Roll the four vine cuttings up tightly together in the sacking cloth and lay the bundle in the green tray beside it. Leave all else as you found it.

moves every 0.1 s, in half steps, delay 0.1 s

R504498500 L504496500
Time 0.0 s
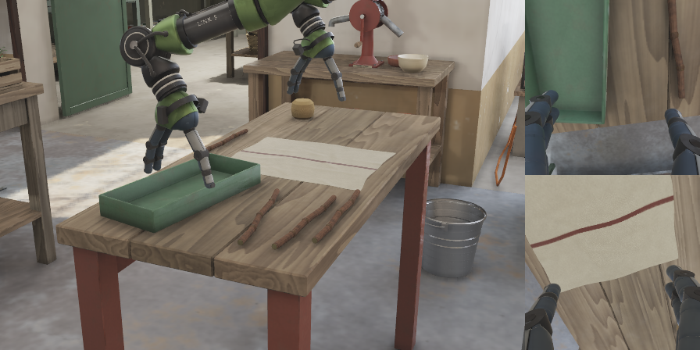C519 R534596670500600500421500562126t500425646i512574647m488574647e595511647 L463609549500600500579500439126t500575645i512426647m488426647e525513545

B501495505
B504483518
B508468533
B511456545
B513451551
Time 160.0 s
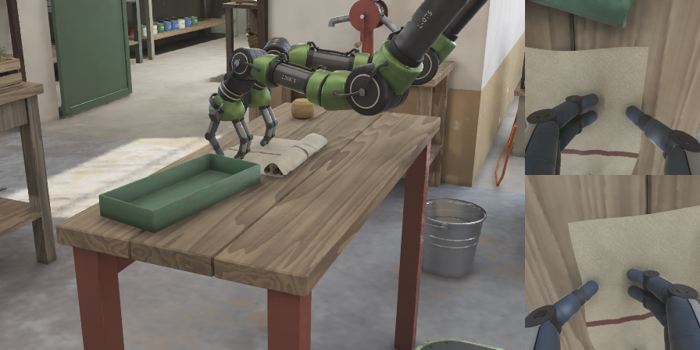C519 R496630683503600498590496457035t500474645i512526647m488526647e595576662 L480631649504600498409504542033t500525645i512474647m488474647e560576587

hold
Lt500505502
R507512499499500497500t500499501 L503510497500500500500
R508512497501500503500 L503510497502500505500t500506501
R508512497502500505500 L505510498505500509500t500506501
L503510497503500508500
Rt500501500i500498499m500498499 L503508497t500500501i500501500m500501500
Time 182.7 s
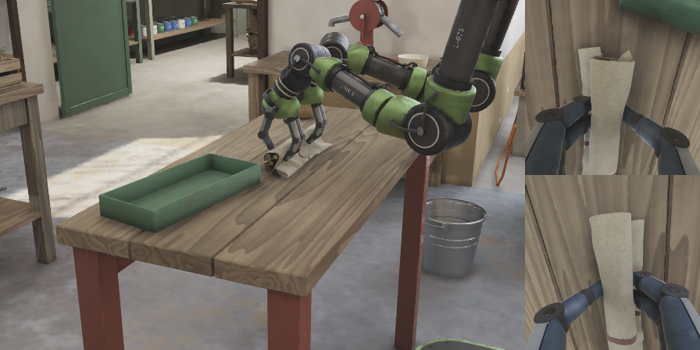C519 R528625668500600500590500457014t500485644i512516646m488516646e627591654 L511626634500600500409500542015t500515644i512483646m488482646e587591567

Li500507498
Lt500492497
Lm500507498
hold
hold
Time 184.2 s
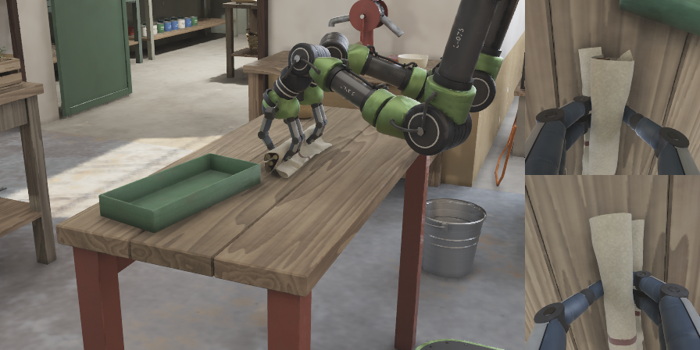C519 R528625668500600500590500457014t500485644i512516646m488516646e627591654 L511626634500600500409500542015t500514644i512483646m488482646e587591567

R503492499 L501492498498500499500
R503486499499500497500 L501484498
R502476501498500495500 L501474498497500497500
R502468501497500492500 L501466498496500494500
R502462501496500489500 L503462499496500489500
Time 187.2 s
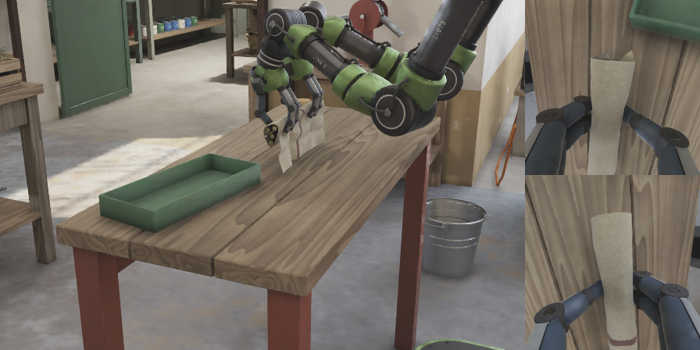C519 R528609669524596489587474458014t500485644i512516646m488516646e609585658 L512610634523597489412526540015t500515645i512483646m488482646e572585579

hold
hold
hold
hold
Rt500506498
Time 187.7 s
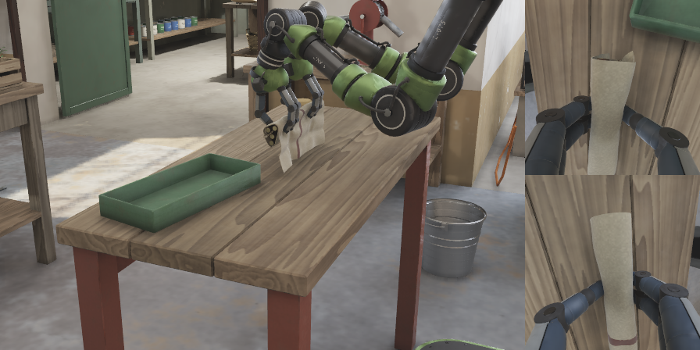C519 R528609669524596489587474458014t500485644i512516646m488516646e609585658 L512610634523597489412526540015t500515645i512483646m488482646e572585579

hold
hold
hold
hold
hold
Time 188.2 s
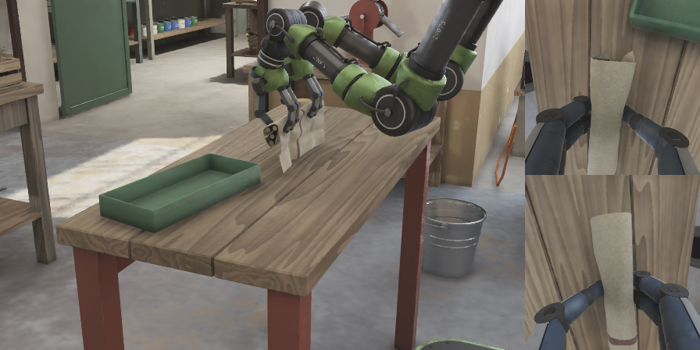C519 R528609669524596489587474458014t500485644i512516646m488516646e609585658 L512610634523597489412526540015t500514645i512483646m488482646e572585579

hold
hold
hold
hold
hold
hold
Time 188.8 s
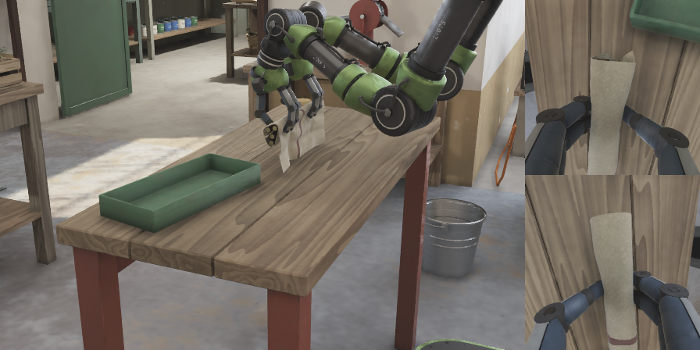C519 R528609669524596489587474458014t500485644i512516646m488516646e609585658 L512610634523597489412526540015t500515645i512483646m488482646e572585579

hold
hold
hold
hold
hold
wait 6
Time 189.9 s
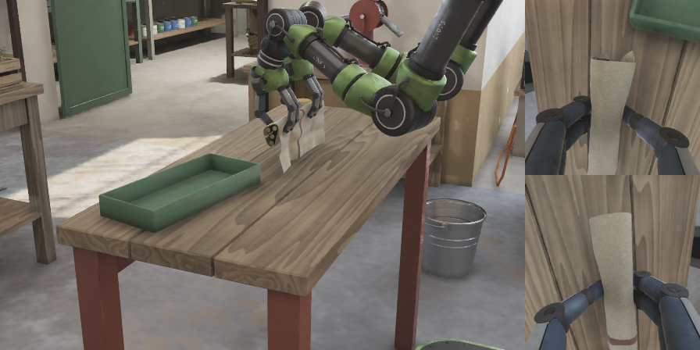C519 R528609669524596489587474458014t500485644i512516646m488516646e609585658 L512610634523597489412526540015t500515645i512483646m488482646e572585579

hold
hold
hold
hold
hold
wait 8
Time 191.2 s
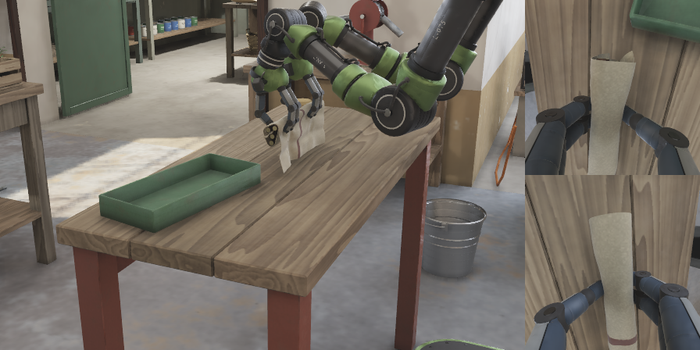C519 R528609669524596489587474458014t500485644i512516646m488516646e609585658 L512610634523597489412526540015t500515645i512483646m488482646e572585579

hold
hold
hold
hold
hold
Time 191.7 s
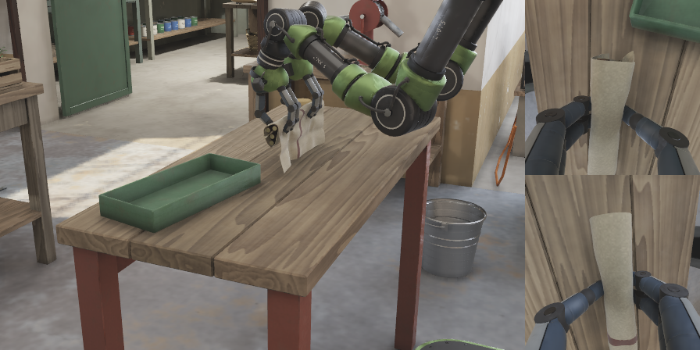C519 R528609669524596489587474458014t500485644i512516646m488516646e609585658 L512610634523597489412526540015t500515645i512483646m488482646e572585579

hold
hold
hold
hold
hold
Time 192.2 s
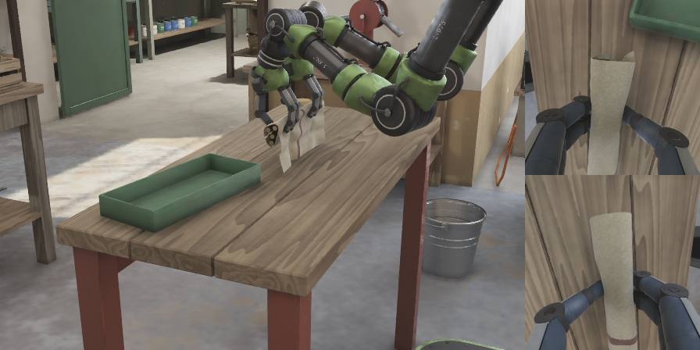C519 R528609669524596489587474458014t500485644i512516646m488516646e609585658 L512610634523597489412526540015t500515645i512483646m488482646e572585579

hold
hold
hold
hold
hold
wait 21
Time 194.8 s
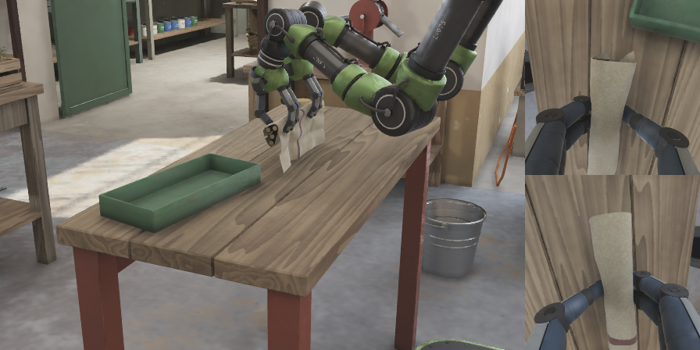C519 R528609669524596489587474458014t500485644i512516646m488516646e609585658 L512610634523597489412526540015t500515645i512483646m488482646e572585579

hold
hold
hold
hold
hold
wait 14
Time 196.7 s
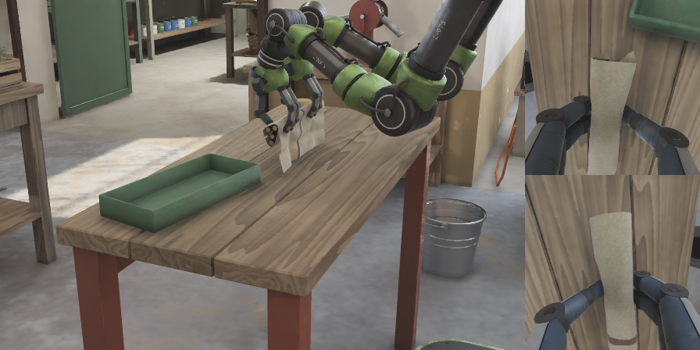C519 R528609669524596489587474458014t500485644i512516646m488516646e609585658 L512610634523597489412526540015t500515645i512483646m488482646e572585579

hold
hold
hold
hold
hold
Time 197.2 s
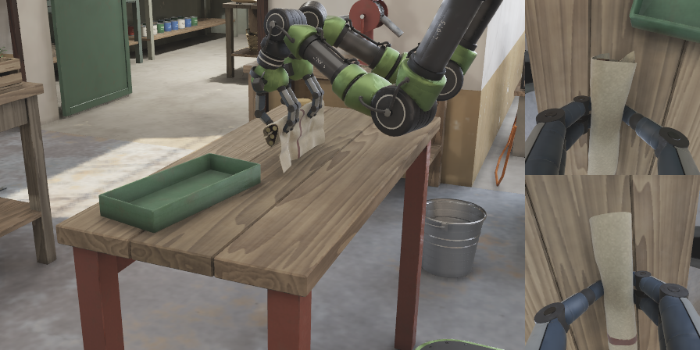C519 R528609669524596489587474458014t500485644i512516646m488516646e609585658 L512610634523597489412526540015t500515645i512483646m488482646e572585579

hold
hold
hold
hold
hold
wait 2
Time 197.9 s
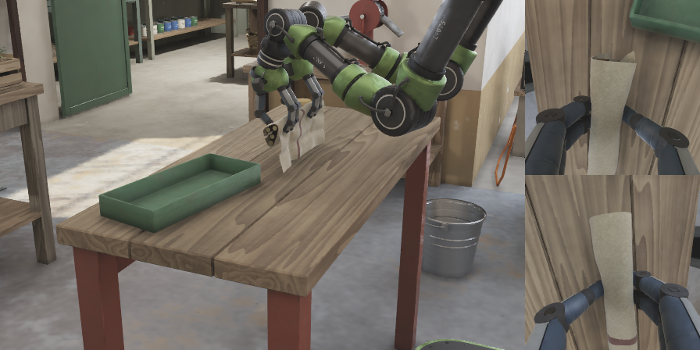C519 R528609669524596489587474458014t500485644i512516646m488516646e609585658 L512610634523597489412526540015t500514645i512483646m488482646e572585579

hold
hold
hold
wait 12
R501496498 L500496500
R497488501 L497488501
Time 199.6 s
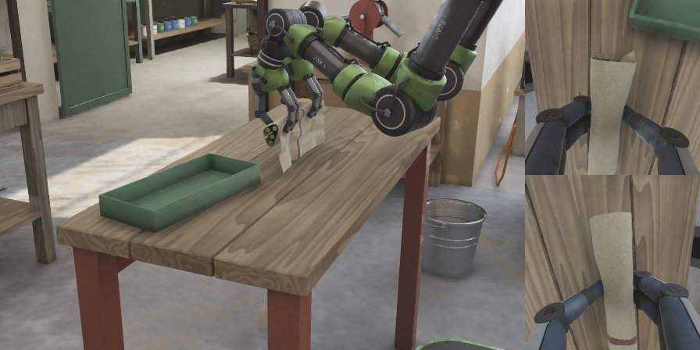C519 R528609669524596489587474458014t500485644i512516646m488516646e609585658 L511610634523597489412526540015t500514645i512483646m488482646e572585579

R489476504499500497500 L491478505499500497500
R483464508 L483464508
R475456511497500497500 L475456513499500497500
R468452514497498497500 L466454518497500497500
R462452516498498495500 L460456522498500495500
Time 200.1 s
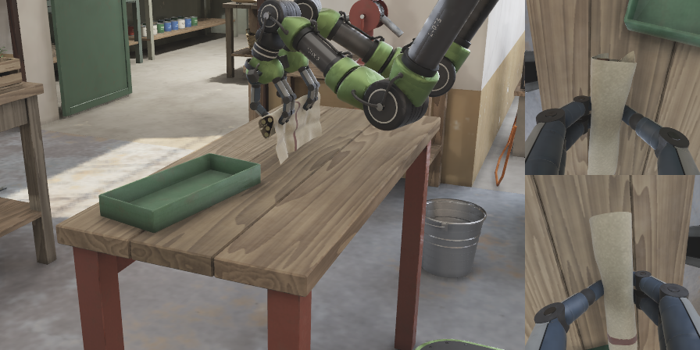C519 R524602670526596488587472459014t500485644i512516646m488516645e602581659 L508603636525596488413528540015t500514645i512483646m488482646e567581583

R456460520498500495500m500495499 L455460524498500495500
R451466522498500495500 L453466523498500495500
R446474524 L449472526
R442478527497500497500i500494498 L444478528497500497500
R441484529497500497500 L444484528
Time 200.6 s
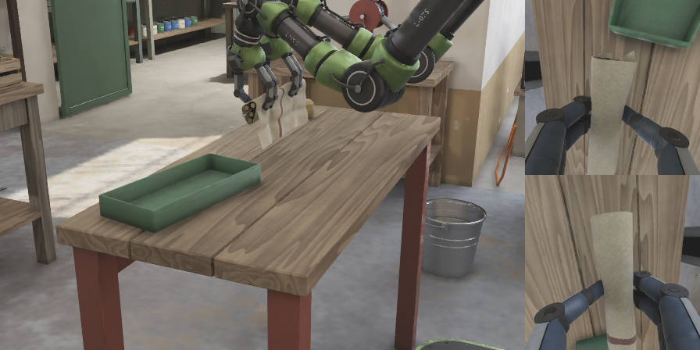C519 R513596675529595486586468460014t500485644i512516646m488516646e590573662 L497597641529595486414532540015t500514645i512483646m488482646e557573590

R444488528m500495498 L447488527499500497500
R450492524499500497500 L453492523499500497500
R459494519 L461494518
R475494513 L475496511
R489496506
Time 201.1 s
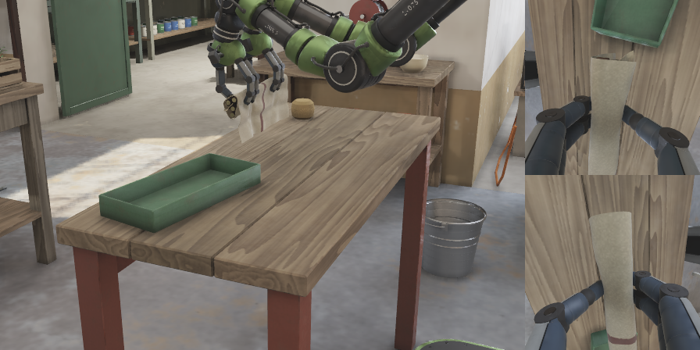C519 R503595680532594485585465460013t500485644i512516646m488516646e581564665 L487596646531594485415534539015t500515645i512483646m488482646e549565595

hold
hold
hold
hold
hold
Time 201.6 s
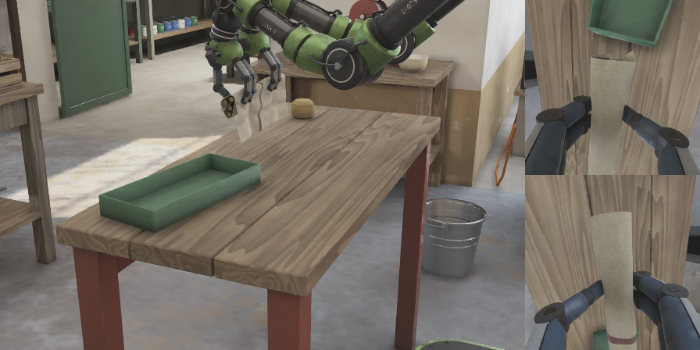C519 R503594680531594485585466460013t500485644i512516646m488516646e581564665 L487596646531594485415534539015t500514645i512483646m488482646e549565595

hold
hold
hold
B500502500
B500503499
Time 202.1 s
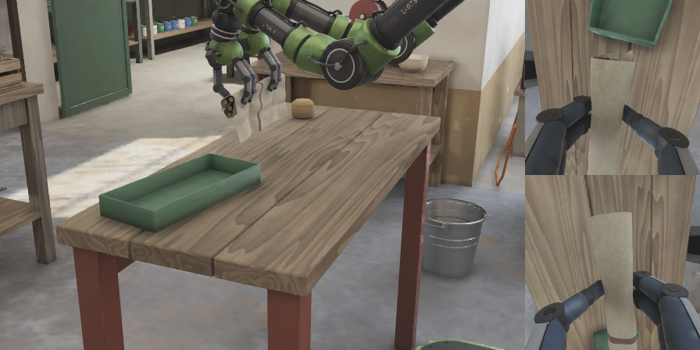C519 R503594680531594485585466460013t500485644i512516646m488516646e581564665 L487596646531594485415534539015t500515645i512483646m488482646e549565595

B500504499
B499504499
B499505499
B499506499
B500508499
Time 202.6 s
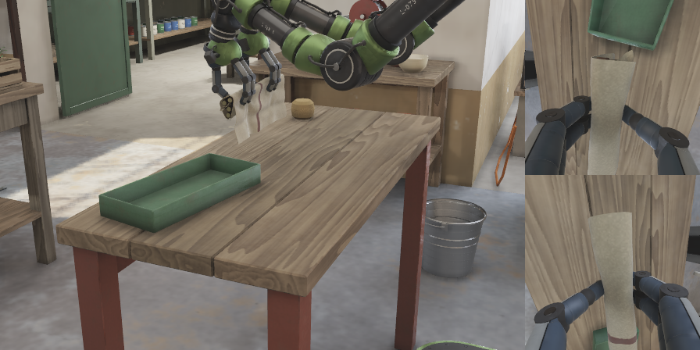C519 R502594678531594485585466460013t500485644i512516646m488516646e580564663 L486596644531594485415534540015t500514645i512483646m488482646e548565593

B500508498
B499509498
B499509498
B499510498
B499510498
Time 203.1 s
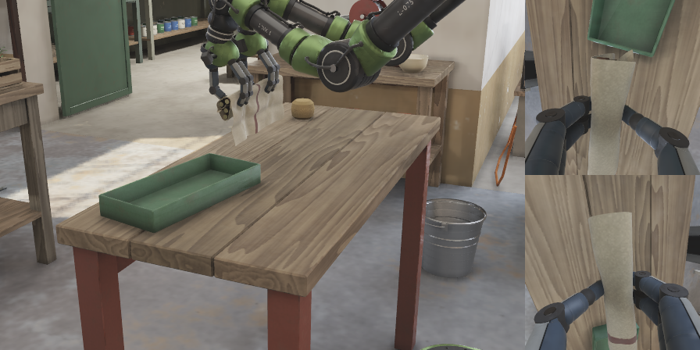C519 R501594674531594485584466459013t500485644i512516646m488516646e579564659 L485596640530594485415534540015t500514645i512483646m488482646e546565589

B499510498
B499510498
Lt500499500i500502500m500501500 B499511498
Lt500496499i500504499m500504499 B499511498
Lt500492497i500507498m500507498 B499510498
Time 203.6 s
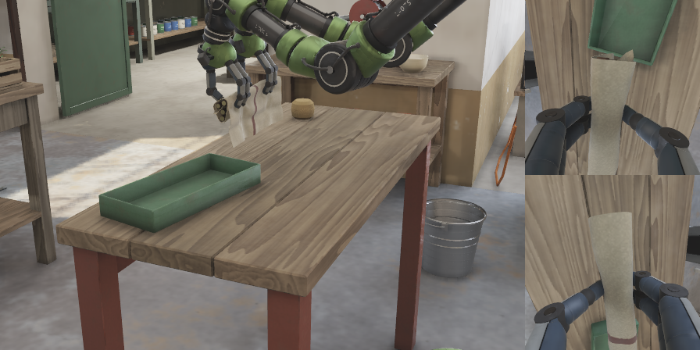C519 R500594670531594485584466458013t500485644i512516646m488516646e578564654 L483596636530594485415534541015t500515645i512483646m488482646e544565584

B499510498
B500510498
B500510498
B499509498
B499508498
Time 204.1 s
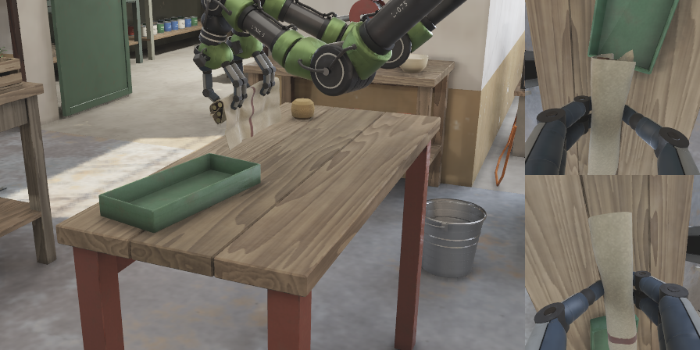C519 R498595666531594485584466458013t500485644i512516646m488516646e576564649 L481596632530594485416534542015t500515645i512483646m488483646e542565580

B499508499
B499507499
B499506499
B500505499
B500505499
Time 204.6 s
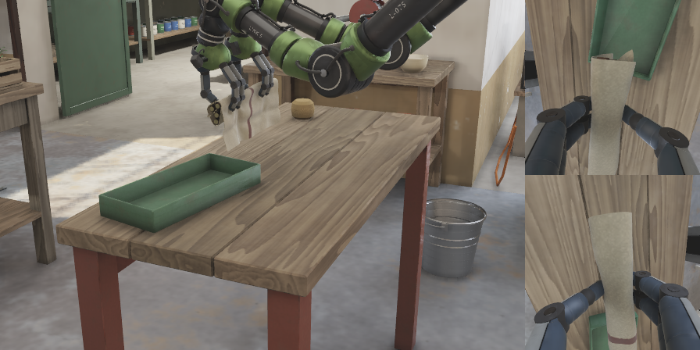C519 R497594663531594484584466457013t500485644i512516646m488516646e575564646 L480596629530594485416534542015t500515645i512483646m488483646e541565577

hold
B500502499
hold
hold
B500501500
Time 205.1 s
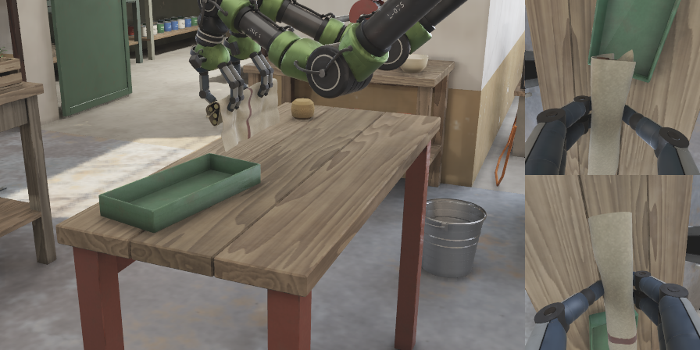C519 R497594663531594484584466457013t500485644i512516646m488516646e575564645 L480596629530594484416534542015t500515645i512483646m488483646e540565576

B500502500
B499503500
B499504499
B500505499
B500506499
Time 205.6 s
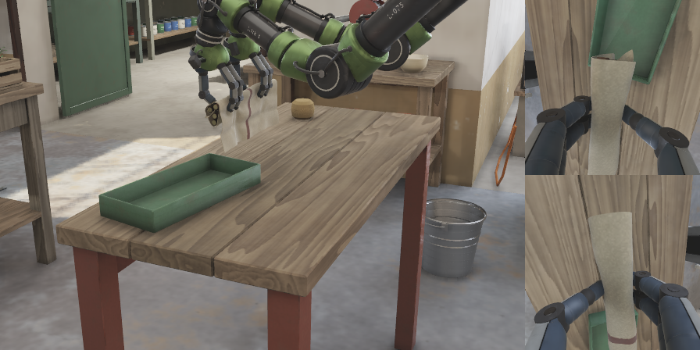C519 R497594661530594484583466457013t500485644i512516646m488516646e574564644 L480596627530594484416534542015t500515645i512483646m488483646e540565575

L501498498 B499507499
B499508498
B499508498
B499509498
B499509498
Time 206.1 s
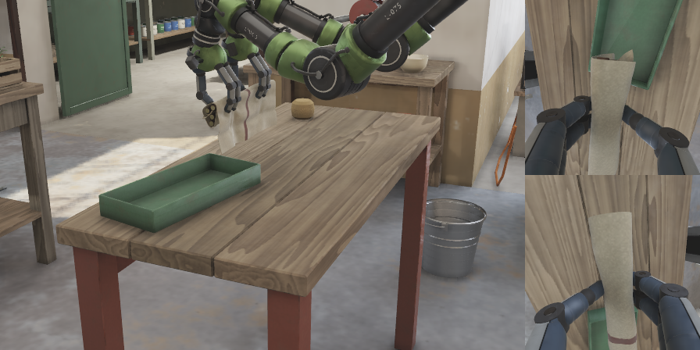C519 R496594658530594484583466456013t500485644i512516646m488516646e573564640 L478596624530594484416534543015t500515645i512483646m488483646e538565571

B500510498
B500510498
B499510498
B499511498
B499511498
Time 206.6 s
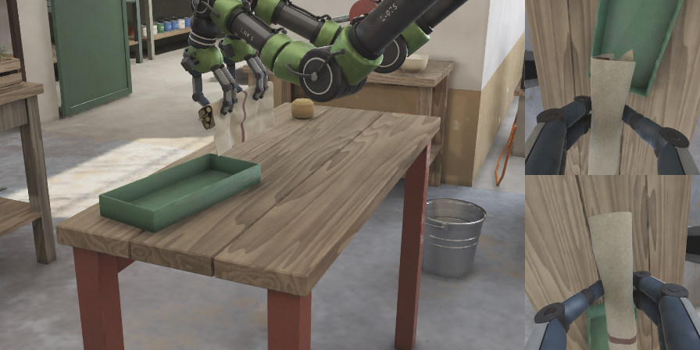C519 R494595654530594484583466456013t500485644i512516646m488516646e572564636 L477596621530594484417534543015t500515645i512483646m488483646e536565567

B499510498
B499510498
B499510498
B499510498
B499509498
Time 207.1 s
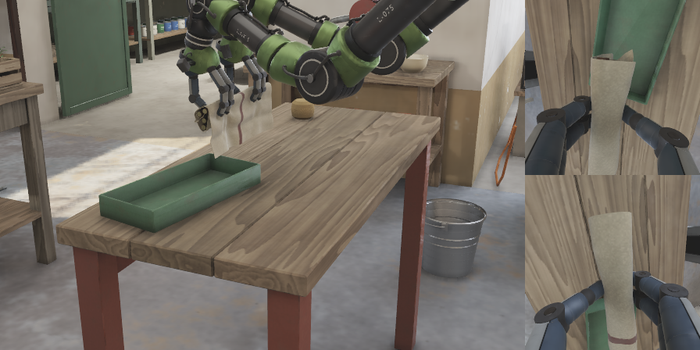C519 R493595650530594484582466455013t500485644i512516646m488516646e570564631 L475596617530594484417534544015t500515645i512483646m488483646e534565562

B500508498
B500508499
B499507499
B499506498
B500505499
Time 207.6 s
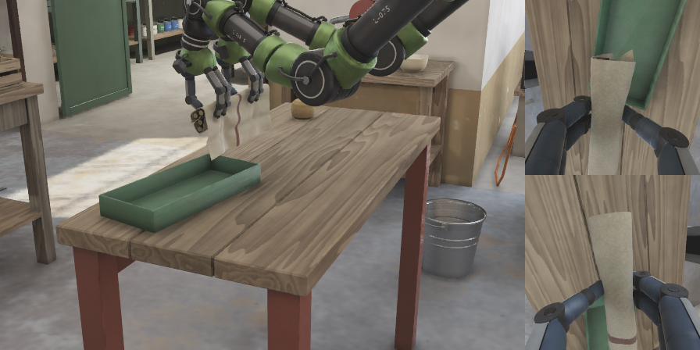C519 R492594647530594483582466455013t500485644i512516646m488516646e569564627 L474596614530594484417534545015t500515645i512483646m488483646e532565559

B500504499
B499503499
B500502500
hold
B500501500
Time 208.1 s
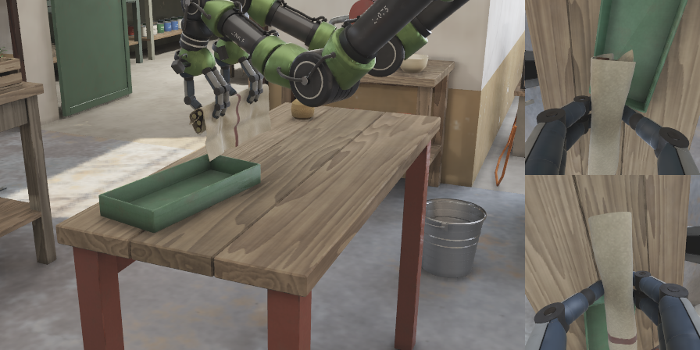C519 R491594646530594483582466454013t500485644i512516646m488516645e568564626 L473596613530594484417534545015t500515645i512483646m488483646e532565558

hold
B500502499
B500504499
B499505499
B499505499
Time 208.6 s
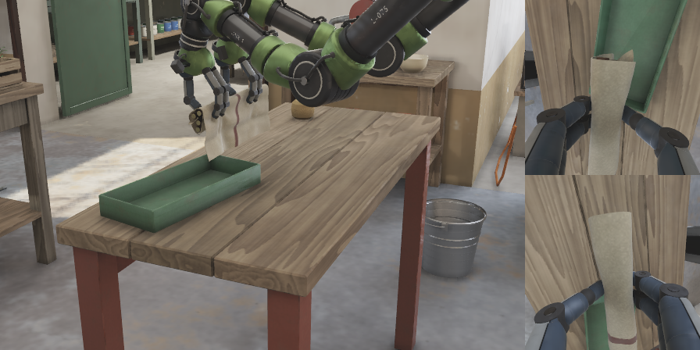C519 R491595645530594483582466454013t500485644i512516646m488516645e568564625 L473596612530594483417534545015t500515645i512483646m488483646e531565557

B499506499
B500507499
B500508498
B499509498
B499509498
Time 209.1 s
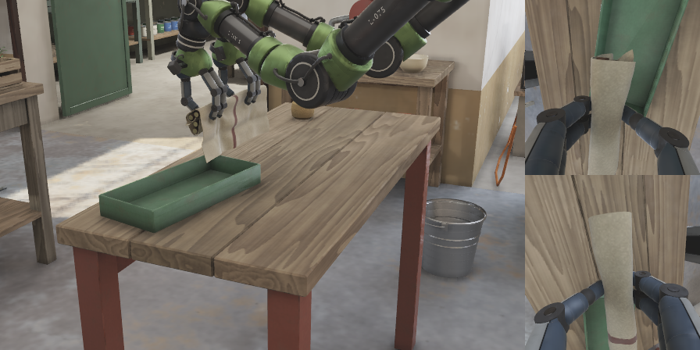C519 R490595642530594483582466454013t500485644i512516646m488516645e567564622 L471596609530594483418534545014t500515645i512483646m488483646e529565554

B499509498
Ri500495499 B499510498
B499511498
B499511498
Rm500495499 B499510498
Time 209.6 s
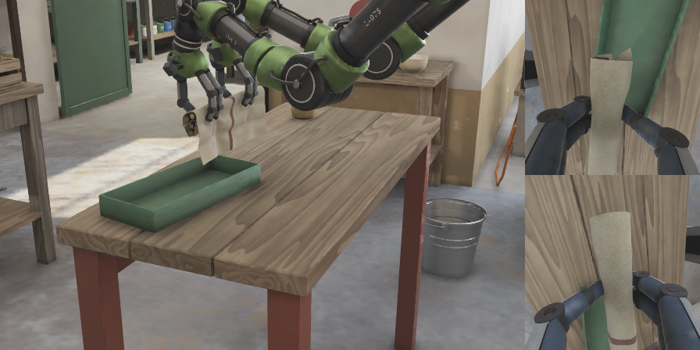C519 R488595638530594483581466453013t500485644i512515646m488515645e565564617 L470596605529594483418534546014t500514644i512483646m488483646e527565549

Rt500507498 B499510498
B499510498
B499510498
Ri500494498m500494498 B500510498
B500509498
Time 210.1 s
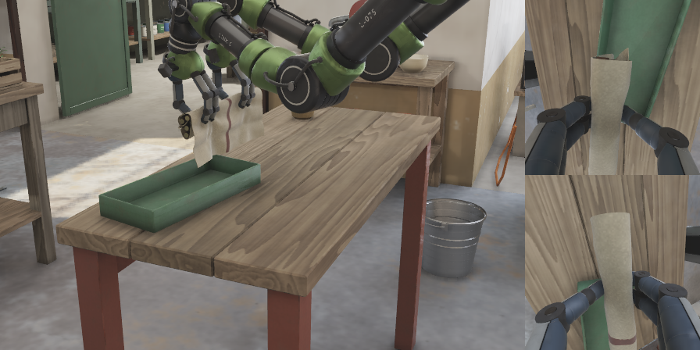C519 R487594634530594483581466453013t500485644i512516646m488515646e563564612 L468596601529594483418534547014t500514644i512483646m488483646e525565545

B499508498
Rt500508497 B499508499
B499507499
B499506499
B500505499
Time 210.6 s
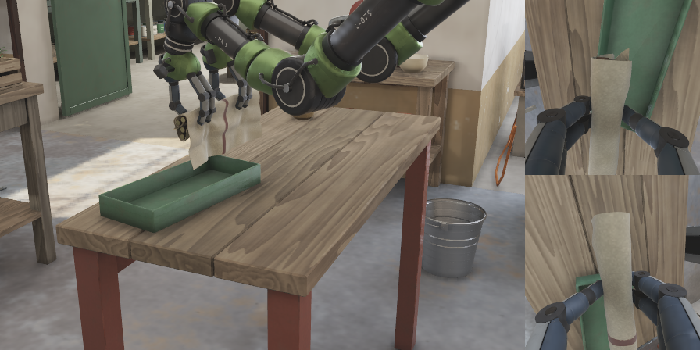C519 R485594631530594483581466452013t500485644i512515646m488515646e562564609 L466596598529594483419534547014t500514644i512483646m488483646e523565542

B500504499
B500503499
B500502499
hold
B500501500
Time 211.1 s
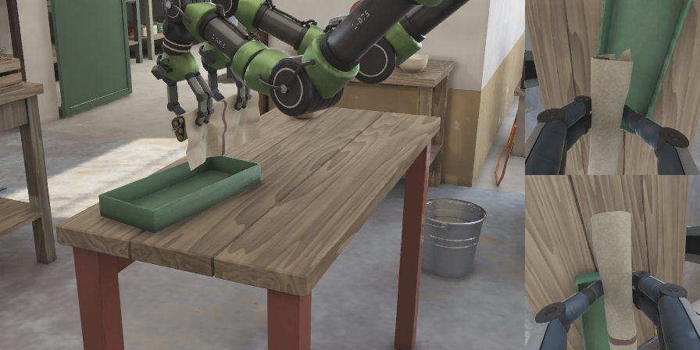C519 R485594630530594482581466452013t500485644i512515646m488515646e561564608 L466596597529594483419534547014t500514644i512483646m488483646e523565541

B500502500
B499503500
B499504499
B500505499
B500506499
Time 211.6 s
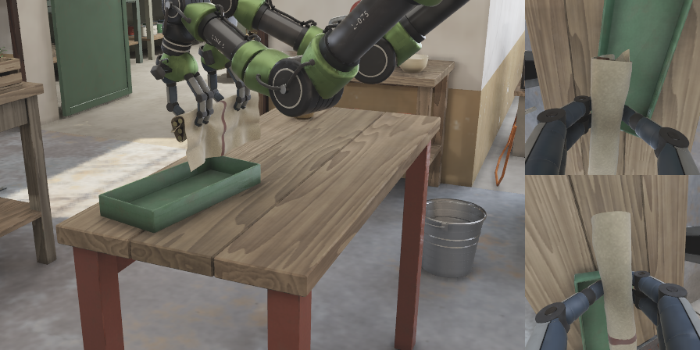C519 R485594629530594482581466452013t500485644i512515646m488515646e561564606 L465595596529594482419534548014t500514644i512483646m488483646e522565540

B499507499
B499507498
B499508498
B499509498
B499510498
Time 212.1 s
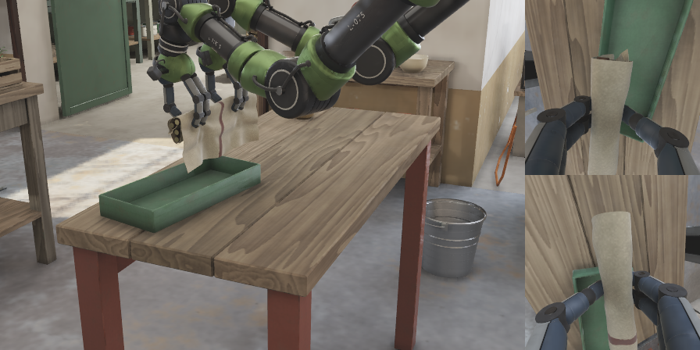C519 R483594626529594482580466451013t500485644i512515646m488515646e560564603 L464596593529594482419534548014t500514644i512483646m488483646e520565536

B500510498
B500510498
B499511498
B499511498
B499510498
